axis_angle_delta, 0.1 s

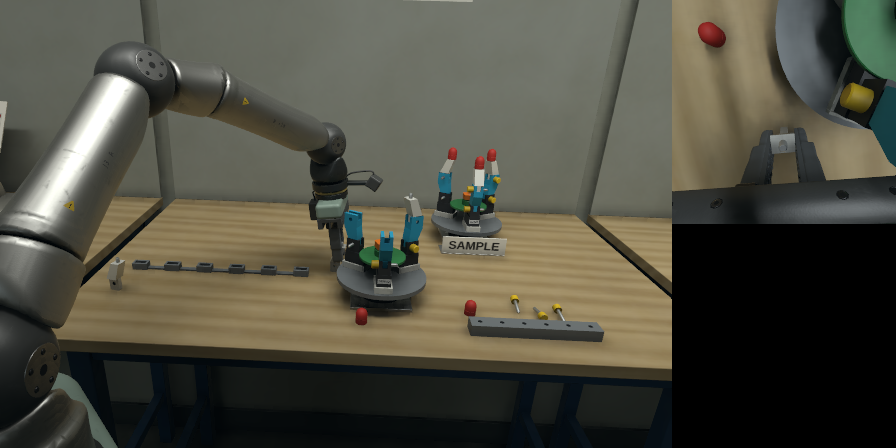R 640 167 43, 9 -10 -99, -76 -64 0, 19. Base. Camera 19 -498 465, 63 68 -37, 74 -67 3

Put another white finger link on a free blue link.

position: 0.0 0.0 0.8; gripper: 0.0
